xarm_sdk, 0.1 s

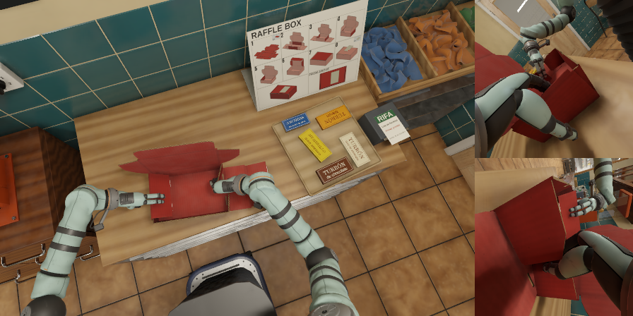R 482 -129 38, 51 7 -86, 10 98 14, 0, tips 14 35 104, 18 45 105, 4 41 105. L 485 108 54, -4 -27 -96, 15 95 -28, 77, tips 13 3 105, 18 -84 104, 3 -89 105. Base. Camera 256 -112 1010, 28 -10 -95, -33 -94 1
right.set_servo_cartesian([481.5, -128.6, 37.9, 170.7, 29.9, 169.5])
right.set_gripper_position(0)
right.move_thumb(13.7, 34.6, 104.0)
right.move_index(17.7, 45.3, 104.8)
right.move_middle(3.8, 41.3, 104.7)
left.set_servo_cartesian([484.7, 108.4, 54.3, -163.9, 0.1, 171.0])
left.set_gripper_position(815)
left.move_thumb(12.9, 3.4, 104.5)
left.move_index(17.8, -83.7, 104.4)
left.move_middle(3.1, -89.1, 105.1)
base.move(0.0, 0.0, 0.0)

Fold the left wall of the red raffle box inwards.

right.set_servo_cartesian([483.3, -127.7, 32.2, 170.9, 29.6, 169.9])
right.move_thumb(10.2, 64.0, 87.2)
right.move_index(15.5, 21.4, 90.4)
right.move_middle(4.3, 29.8, 97.3)
left.set_servo_cartesian([485.9, 99.5, 50.8, -165.1, 0.8, 171.5])
left.set_gripper_position(714)
left.move_thumb(12.9, -8.9, 104.4)
left.move_index(17.5, -85.4, 105.3)
left.move_middle(3.0, -88.9, 105.1)
base.move(0.0, -0.1, 0.0)
